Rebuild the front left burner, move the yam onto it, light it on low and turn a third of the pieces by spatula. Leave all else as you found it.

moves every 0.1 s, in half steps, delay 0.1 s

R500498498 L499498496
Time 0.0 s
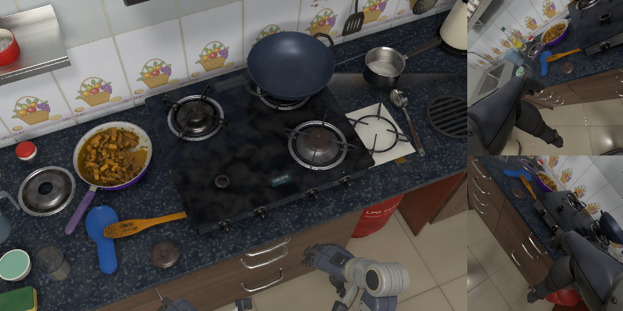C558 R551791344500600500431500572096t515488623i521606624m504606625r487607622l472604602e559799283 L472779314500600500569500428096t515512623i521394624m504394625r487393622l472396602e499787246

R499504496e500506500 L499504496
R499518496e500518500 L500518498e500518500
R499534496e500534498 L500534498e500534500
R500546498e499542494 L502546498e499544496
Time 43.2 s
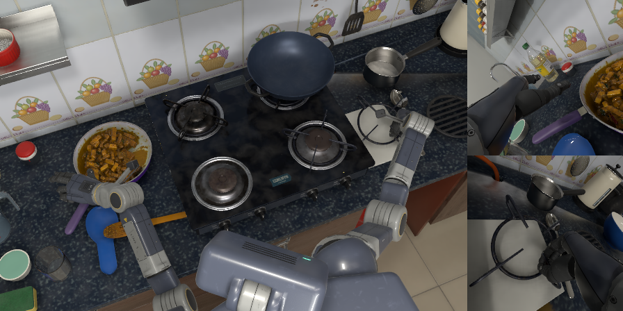C558 R625828475489599504538501593000t517542623i521551621m505545617r491534599l478542598e591783377 L387806412461591516584542465049t579426592i526366607m505359613r484403622l471431603e459806330

Rm500496495r498510509 Lt490493497i500501500m500499498r500485487
Rm500491493r499507508 Lt498499500i499520511m500514510r501502501l498497496
Rm500488491r499505506 Lt501502502i497544511m500539516r502525514l502511507
Rm499488492r499502505 Lt504504503i497549502m500556508r503549513l506531510
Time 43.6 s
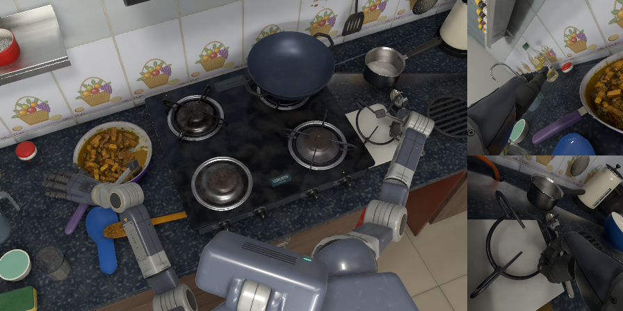C558 R625828475489599504538501593000t517542623i521551621m506549618r490538602l478542598e591783377 L387806412461591516584542465026t560400576i526365606m504352607r483358600l459380589e459806330

Rm501488491r500500504 Lt503504503i498535493m500546498r503552502l508542505
Rm502488490r499500504 Lt503503502i500516494m500525494r502538492l507537494
Rm502488490r498502505 Li500507496m500509497
Rm502489490r498506507 Lt501501500m500505497
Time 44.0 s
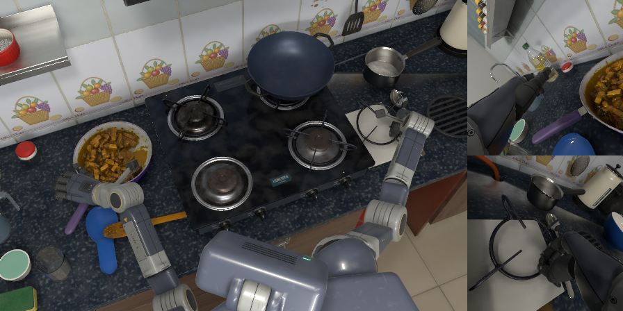C558 R625828475489599504538501593000t517541623i521551621m505545617r491533600l479541597e591783377 L387806412461591516584542465000t564404580i523416607m504411614r486416609l467423596e459806330

Rm501491491r499511510 Ll500502498
Rm501493492 Ll500501499
Rm500495494r500511509
Rm500496494r500511509
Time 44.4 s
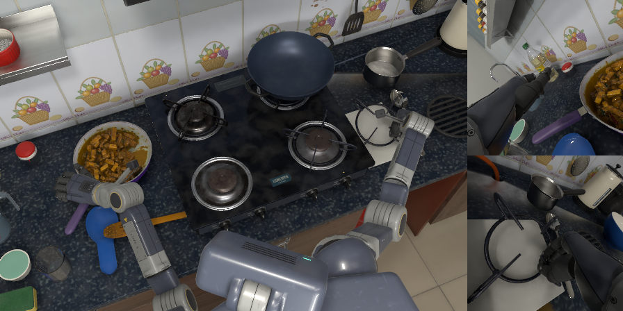C558 R625828475489599504538501593000t518541623i521551621m505544616r489534600l478542598e591783377 L387806412461591516584542465000t564404580i523419605m504416611r486422606l468431591e459806330

Rm500495494r499511509
hold
Rm500492492
Rm500490491r498507508
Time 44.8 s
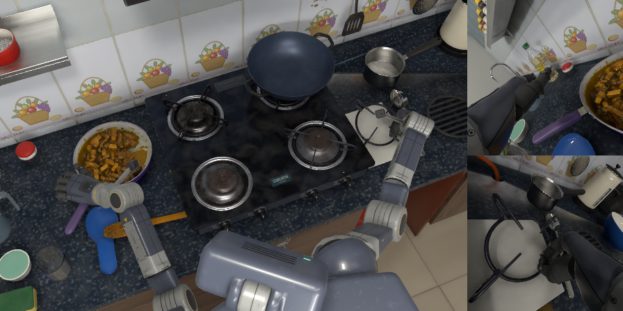C558 R625828475489599504538501593000t518541623i521551621m505547618r490537602l478542598e591783377 L387806412461591516584542465000t565404580i523419605m504416611r486422606l468431591e459806330

Rm501488490r499505507
Rr499504506
Rm502488490r499503506
Rm502488489
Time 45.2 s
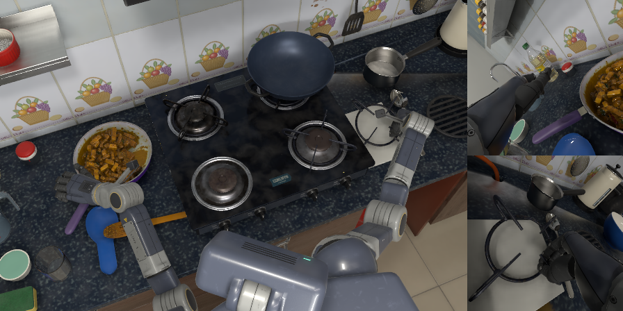C558 R625828475489599504538501593000t518541623i521551621m504546617r491535600l479542597e591783377 L387806412461591516584542465000t565404580i523419605m504416611r486422606l468431591e459806330

Rm501488490r499506508
Rm501489490r498509509
Rm500490491r499511510
Rm500493492
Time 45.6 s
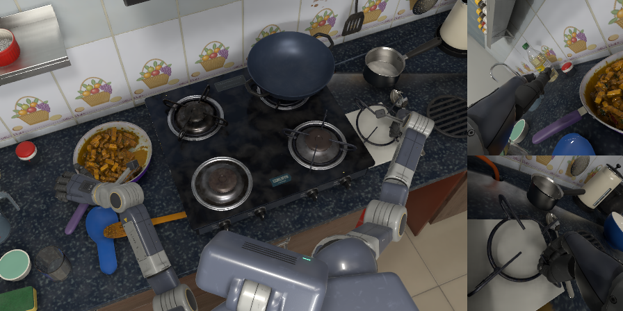C558 R625828475489599504538501593000t518541623i521551621m505543616r488533601l478542598e591783377 L387806412461591516584542465000t565404580i523419605m504416611r486422606l468431591e459806330

Rm500494493r501511508
Rm500495494r500511508
Rm500495494
Rr500508508
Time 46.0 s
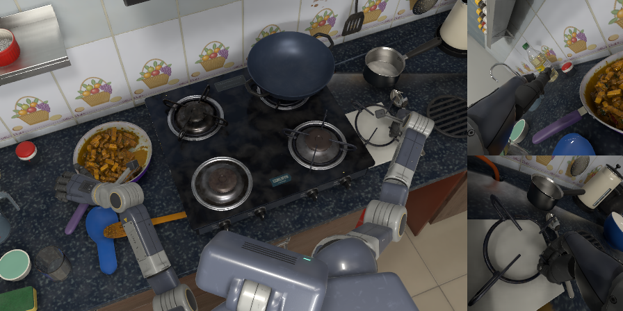C558 R625828475489599504538501593000t518541623i521551621m505546618r489537602l478542598e591783377 L387806412461591516584542465000t565404580i523419605m504416611r486422606l468431591e459806330

Rm501492493r499506507
Rm501490492r500503506
Rm502488490r500502505
Rm502488490r500501504
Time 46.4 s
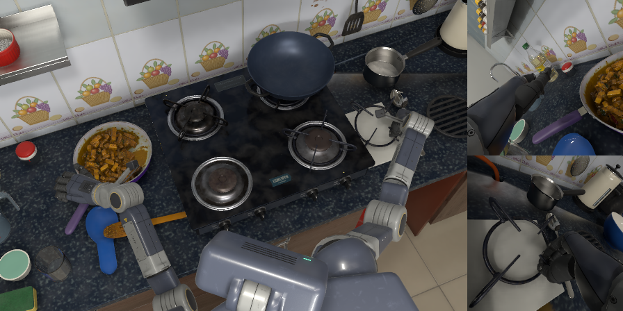C558 R625828475489599504538501593000t518541623i521551621m504547618r490536601l478542598e591783377 L386806412461591516584542465000t565404580i523419605m504416611r486422606l468431591e459806330

Rm501488490r500503506
Rr498506507
Rm500491491r497509510
Rm500492492r496510510
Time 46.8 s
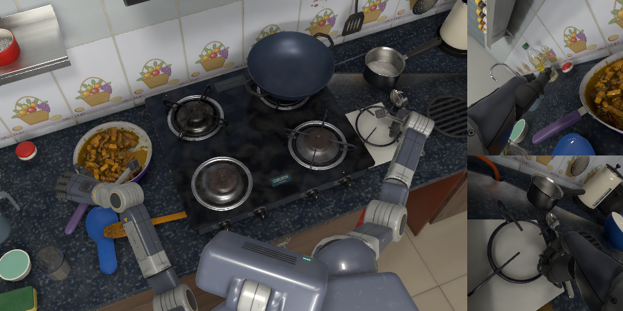C558 R625828475489599504538501593000t518541623i521551621m505544617r493533599l478541597e591783377 L387806412461591516584542465000t565404580i523419605m504416611r486422606l468431591e459806330

Rm500494493r498511510
Rm500495494r499511510
Rm500495494r499511509
R500494498r500511509
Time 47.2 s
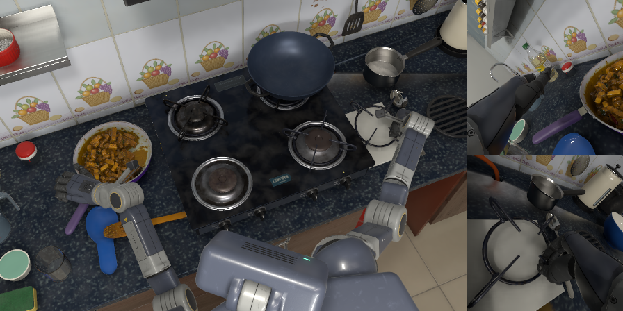C558 R625828475489599504538501593000t518541623i521551621m505546618r490536602l478542598e591783377 L387806412461591516584542465000t565404580i523419605m504416611r486422606l468431591e459806330

R498488496m501492493r500509508
R498478496m501490491r500506507
R498468496498500498500m502487490r500503505
R500458498494500497500t504511497m502487490r500501503
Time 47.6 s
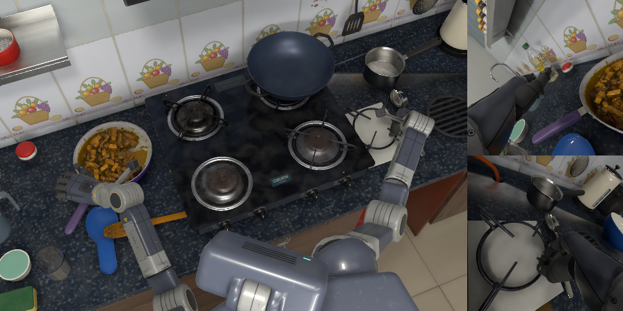C558 R625827475489599504537501593000t518539624i521549620m503548619r490538603l478542598e592783377 L387806412461591516584542465000t565404580i523419605m504416611r486422606l468431591e459806330

R498452498488500498500t504517494m501488490r501500501
R498454498486500498500m500490491r501498498
R498462498488500498500m499497497
R498474498490500497500m500507506r500498497
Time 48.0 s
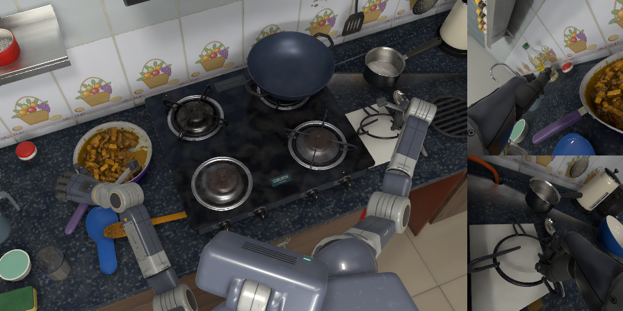C558 R625818475491600496538507592000t522540624i521549620m505536609r490538605l479542597e593776381 L386806412461591516584542465000t565404580i523419605m504416611r486422606l468431591e459806330

R498484498m500513510
R498494498m500513510
Rt502515494m500504503
Rm500498499
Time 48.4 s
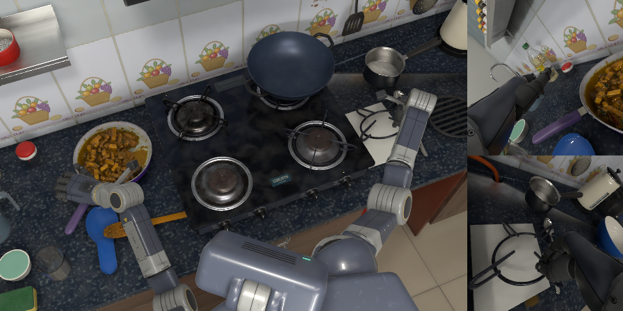C558 R625815475492599491538511592000t521540624i521549620m505547618r490536602l479542597e593772383 L387806412461591516584542465000t565404580i523419605m504416611r486422606l468431591e459806330

hold
Rm500498498
R498494496m500499499
hold
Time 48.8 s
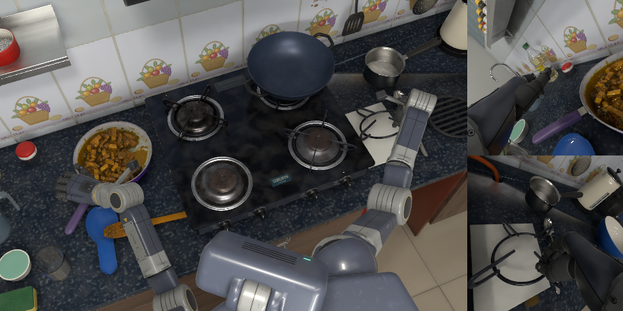C558 R625815475492599491538511592000t522540624i521549620m505545617r490536602l479542597e593772383 L387806412461591516584542465000t565404580i523419605m504416611r486422606l468431591e459806330

hold
hold
hold
hold
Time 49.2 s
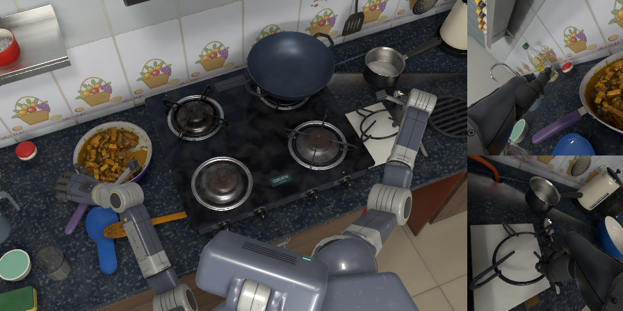C558 R625814475492599491538511592000t522540624i521549620m505545616r490536602l479542597e593773383 L387806412461591516584542465000t565404580i523419605m504416611r486422606l468431591e459806330

hold
hold
hold
hold
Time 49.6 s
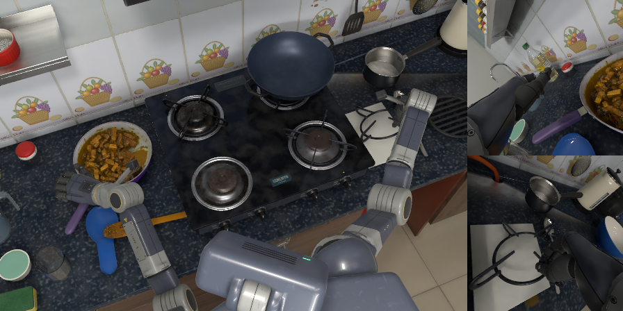C558 R625814475492599491538511592000t522540624i521549620m505545616r490536602l479542597e593773383 L387806412461591516584542465000t565404580i523419605m504416611r486422606l468431591e459806330

hold
hold
Rt502515494
hold
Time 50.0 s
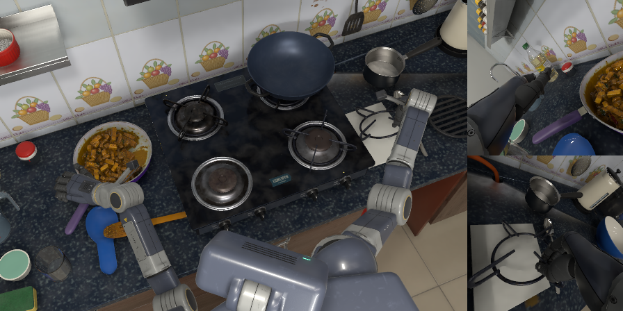C558 R625814475492599491538511592000t522540624i521549620m505545616r490536602l479542597e593773383 L387806412461591516584542465000t565404580i523419605m504416611r486422606l468431591e459806330

hold
hold
hold
hold
